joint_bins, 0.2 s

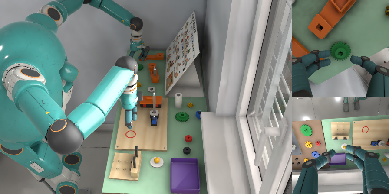R joints 84 85 -49 124 101 -96 -21, 397 -270 262, 0 0 -100, 13 99 0, 25, tips 0 -21 145, 12 21 146, -12 21 146. L joints 63 85 -66 98 -94 66 -107, 447 425 38, -1 0 -100, -72 -69 0, 44, tips 0 31 129, 12 -30 131, -12 -30 131. Torso joints 437. Base. Camera 414 -1147 1114, 3 76 -65, 100 -7 -3

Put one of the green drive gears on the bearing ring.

128 128 128 128 128 128 128 51 128 128 128 128 128 128 128 128 128 126 126 127 127 126 126 128 83 128 125 128 128 128 128 128 129 128 128 128 128 128
